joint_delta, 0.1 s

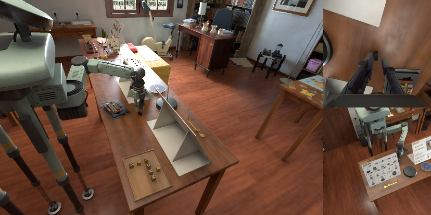R joints -84 97 85 126 -99 -90 30, 586 131 60, 0 0 -100, -96 -29 0, 23. Torso joints 618. Base. Camera 307 -720 746, 37 71 -60, 90 -42 6

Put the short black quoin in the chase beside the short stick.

R499493510503512505499500 B500500500
